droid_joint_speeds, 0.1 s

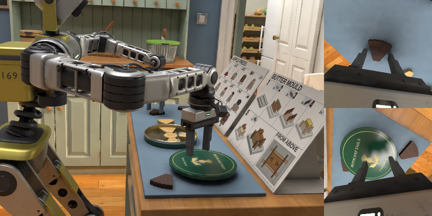R joints 88 47 -89 94 -92 90 -82, 478 -225 91, 0 0 -100, -77 -64 0, 60. L joints 89 75 -101 105 -93 79 -102, 399 379 38, 0 0 -100, 74 -68 0, 60. Torso joints 355. Base. Camera 274 -1185 471, 10 96 -26, 100 -9 5

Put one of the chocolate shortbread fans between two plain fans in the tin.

[0.00, 0.00, 0.00, 0.00, 0.00, 0.00, 0.00, 0.45, -0.01, 0.00, 0.00, 0.00, -0.01, -0.01, 0.00, 0.46, 0.000, 0.000, 0.000, 0.00]
